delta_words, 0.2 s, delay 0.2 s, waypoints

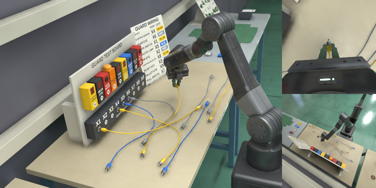R 111 829 1671, -8 93 37, 98 0 21, 15. Base. Camera 914, -5 46 89, 100 10 0

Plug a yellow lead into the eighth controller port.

R left 45 up 19 near 10 ccw 16 close 15 B500500500
